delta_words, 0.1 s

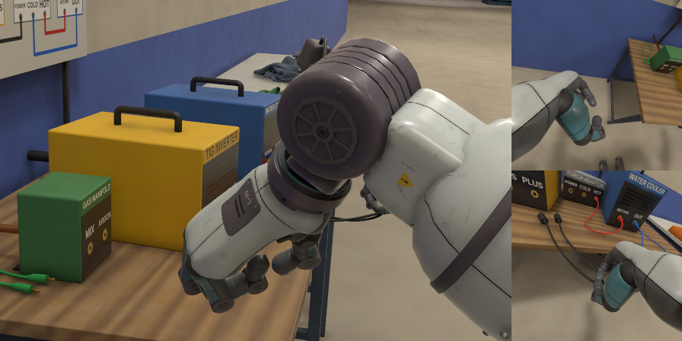R 327 555 1665, -13 98 -16, -77 0 64, 0, tips 24 48 135, 28 66 136, 8 56 78. L 22 293 656, 28 74 61, 91 -40 7, 13, tips 24 -35 133, 26 -82 135, 9 -55 93. Base. Camera 1382, 1 27 96, 100 -5 0

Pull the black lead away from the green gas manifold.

R left 13 away 28 ccw 5t504522486i505480486m500500500 L right 0 open 1t500500500i500499500m500500500 B500500500
